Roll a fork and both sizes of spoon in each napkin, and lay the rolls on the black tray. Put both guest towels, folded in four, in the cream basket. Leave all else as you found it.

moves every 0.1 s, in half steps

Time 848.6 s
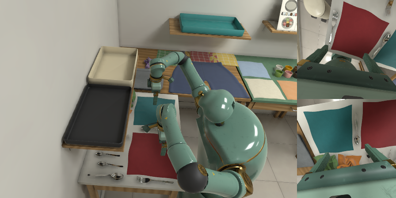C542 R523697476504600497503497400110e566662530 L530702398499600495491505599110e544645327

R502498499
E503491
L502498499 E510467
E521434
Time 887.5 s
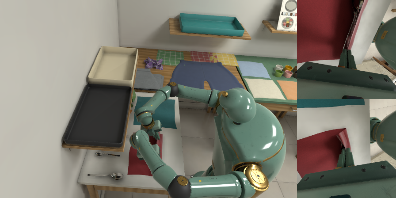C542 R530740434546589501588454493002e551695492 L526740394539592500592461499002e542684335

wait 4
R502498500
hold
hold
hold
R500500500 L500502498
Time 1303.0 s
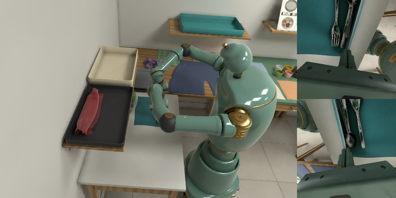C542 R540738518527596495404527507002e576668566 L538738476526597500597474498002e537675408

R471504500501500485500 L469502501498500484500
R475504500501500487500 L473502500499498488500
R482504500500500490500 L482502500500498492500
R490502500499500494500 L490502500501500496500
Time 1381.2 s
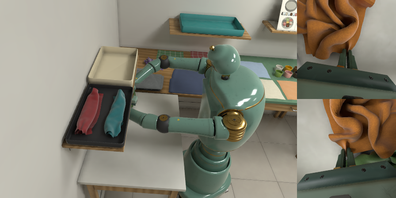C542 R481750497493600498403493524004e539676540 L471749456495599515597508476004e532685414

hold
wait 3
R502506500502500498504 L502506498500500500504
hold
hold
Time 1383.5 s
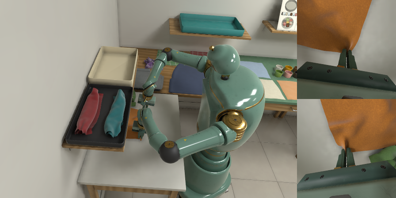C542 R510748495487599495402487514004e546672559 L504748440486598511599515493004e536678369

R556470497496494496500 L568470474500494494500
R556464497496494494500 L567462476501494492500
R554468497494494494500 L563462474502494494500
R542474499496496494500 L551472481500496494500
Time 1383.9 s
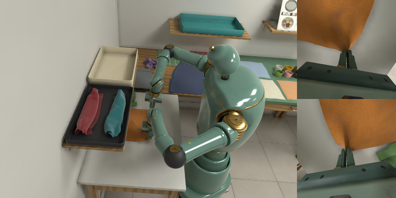C542 R523741494489599490401490509004e550669565 L519740435488599511599512498004e539673361

R530482502498498496500 L535482488
R514492501498498498500 L520492493500498498500
hold
hold
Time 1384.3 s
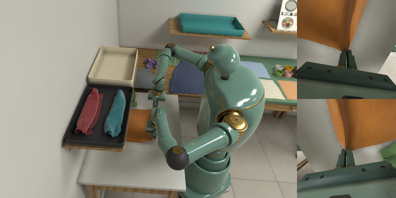C542 R527739494491599488401492508004e551669567 L524738433489599511599511499004e541671359

R500498500
hold
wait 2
R500496498 L500496500
R500488494e500492494 L500490500e502484504
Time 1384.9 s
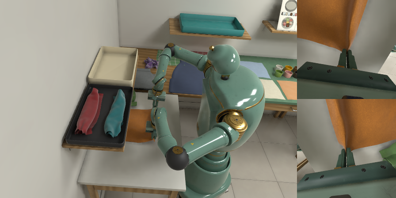C542 R526739494491599488401492508004e551668567 L524738433490599511599511499004e541671359

R500478494e502482494 L500480500e504476504
R502468498e508472496 L500468502e508470503
R504462500e512466495 L502460502e512464503
R502454500e514456495 L502452500e514454503
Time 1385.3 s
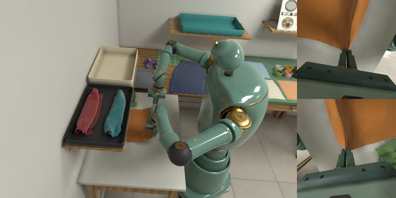C542 R526731493491599488401492508004e553663566 L524730433490599511599511499004e542664360

R502448500e514452495 L502448498e514452501
R502442500e514450497 L502444500e514450501
R500446500e512450495 L500446500e512452503
R500452500e510454495 L500452500e512454503
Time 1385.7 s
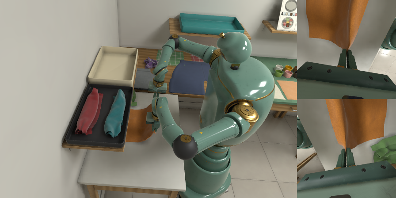C542 R526720493491599488401492508004e556652565 L524719433490599511599511499004e545653360

R502460500e510458495 L502460500e510458503
R502460500e510460495 L502460500e510460503
R502456500e510458495 L502456500e510458503
R500456500500500502500e510456495 L500456500e510458503
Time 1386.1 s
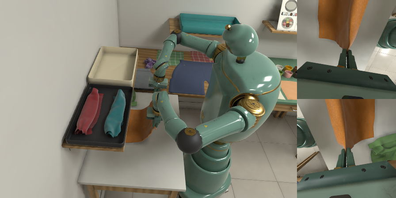C542 R527711493491599488401492508004e558643564 L524710433490599511599511499004e547644361

R500456500e510456495 L500456500e510458503
R502456500e508456496 L500456500e510456503
R502454500e508454496 L502454500e508456501
R500460500e506460496 L502460500e508464501
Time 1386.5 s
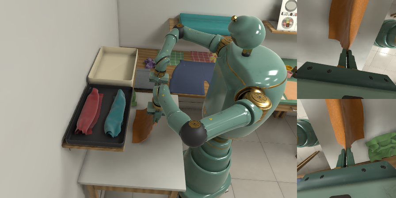C542 R527701493491599488401491508004e560633563 L524701433489599511599511499004e549635361

R500460500e506462496 L500460500e508464501
R500458500e506460496 L500458500e508460503
R502458500e506458496 L502458500e508458503
R502456500e506456496 L502456500e506458504
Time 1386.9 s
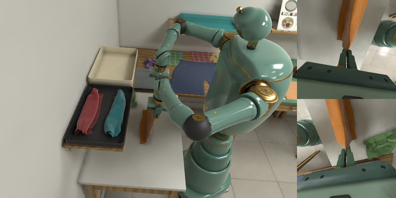C542 R527693493491599488401492509004e561625562 L524692433490599511599511499004e551627362

R500460500e506460496 L500460500e506462502
R500460500e506460496 L500462500e506464502
R500456500e506456496 L500456500e506460502
R502456500e506456496 L502456500e506458502
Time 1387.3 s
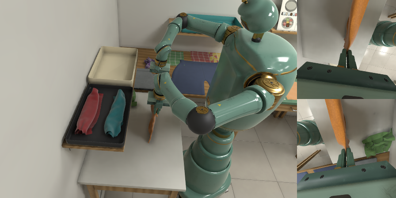C542 R526684493491599488401491508004e562616562 L524683433490599511599511499004e552619362

R502458500500500498500e504458496 L502458500e506460502
R500464500e504460496 L500464500e504464504
R500472500e504466496 L500470500e504470504
R500480500 L500480500
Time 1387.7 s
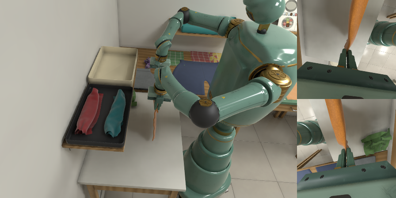C542 R526677493492599488401493509004e563607561 L524676433490599511599511499004e553611363

R502490500 L502490500
L502498500
hold
hold
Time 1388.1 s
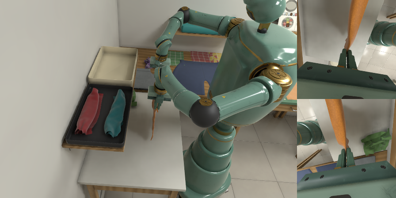C542 R526677493491599488401492509004e563607561 L524676433490599511599511499004e554610363

hold
hold
hold
hold
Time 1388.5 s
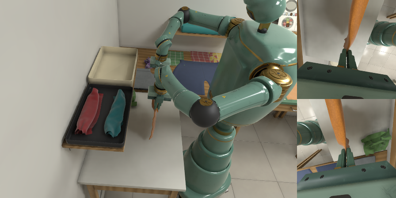C542 R526677493491599488401492509004e563607561 L524676433490599511599511499004e553610363

hold
hold
hold
hold
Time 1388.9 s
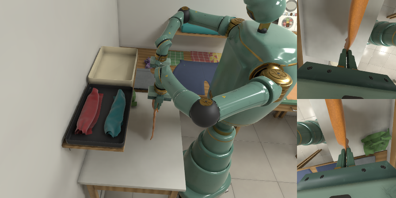C542 R526677493491599488401492509004e563607561 L524676433490599511599511499004e553610363

hold
hold
hold
hold
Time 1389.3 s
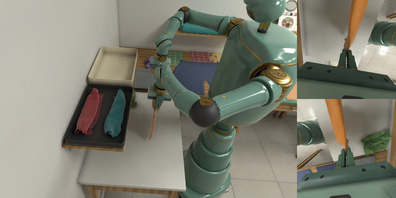C542 R526677493491599488401492509004e563607561 L524676433490599511599511499004e553610363

hold
hold
hold
hold
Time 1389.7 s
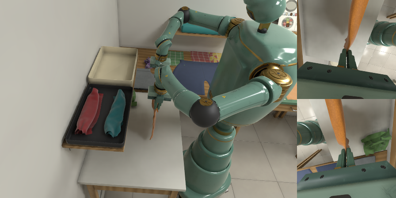C542 R526677493491599488401492509004e563607561 L524676433490599511599511499004e553610363

hold
hold
hold
R514500501500498498500 L514500499500500498500
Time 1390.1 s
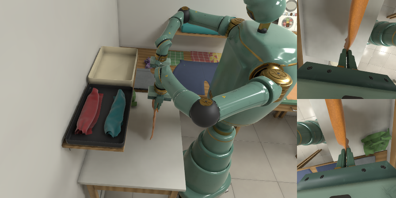C542 R526677493491599488401492509004e563606561 L524676433490599511599511499004e553610363

R528502502502498496500 L530500498500500496500
R550504499502500494500 L548502495498500492500
R566504496501500492500 L562504496497500490500
R572504498501498490500 L570506496497500490500
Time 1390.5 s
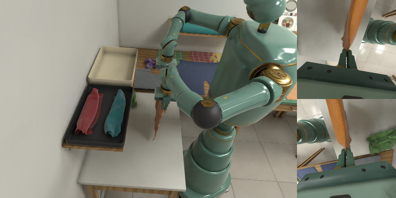C542 R536677493495599489400496508004e565607563 L533677433494599510600506499004e554610361

R572506498501498488500 L574508493497500488500
R572506498501498488500 L574506491495502488500
R572506496501498488500 L572506492495502488500
R572506496501500488500 L572504496497500488500
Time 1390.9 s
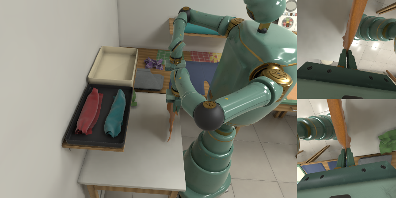C542 R553679492504599490400505507004e566608565 L550678431502600507600498498004e556609359

R570506498503500488500 L572502498497500488500
R572504498503498488500 L576500497497502488500
R574502495501498488500 L576502495497502488500
R572506496501500490500 L572506496497500488500
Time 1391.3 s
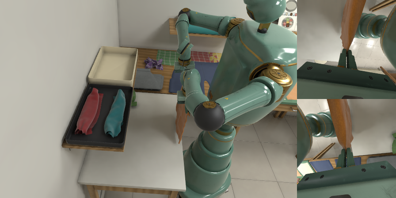C542 R568680492512599492401512506004e566610565 L565679430510599505599490498004e556609359

R564510494501500490500 L566512498497500490500
R546520495500498492500 L546520499498500492500
R528530498500498494500 L526528500500500492500
R514536501500500494500 L514532499500500494500
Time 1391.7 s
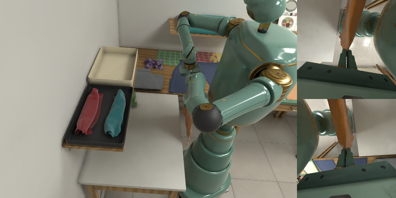C542 R577685491517598493402518506004e566614565 L574684430516599504599484498004e555613360

R506536500 L510532499500500496500
R500532500 L504532500
R492528500 L494528500
R474520502498500504500 L474518502502500504500
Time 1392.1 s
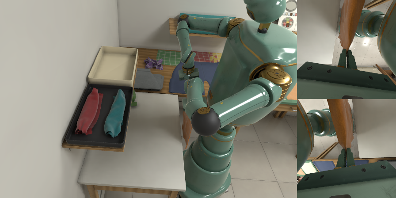C542 R576691491518598492402519506004e566619564 L574690430517598504599483498004e556618360

R454510501499500508500 L454510503502500508500
R444502501499500510500 L446506501503500512500
R442500502499500512500 L444504501503500512500
R442500506499502512500 L444502501503498512500
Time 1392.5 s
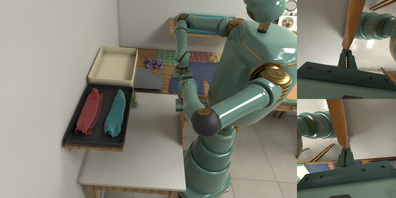C542 R564693492511599491401511506004e566618564 L562692431509599506600491498004e556618360

R442502506499502512500 L444502501503498512500
R442504506499500512500 L442502504503500512500
R440502502499500512500 L442502504501500512500
R442502502499500512500 L442500504501500512500
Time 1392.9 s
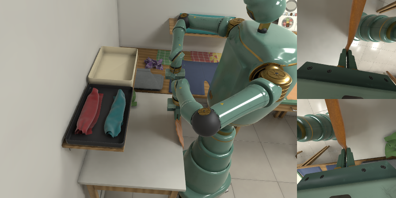C542 R553694492504599490400504507004e566617563 L551692431502600507600498498004e556618360

R446502501501500512500 L442500504503500512500
R452512501501500510500 L448512503503498510500
R460522502499500508500 L454524503502498508500
R466532504 L462534504500500506500
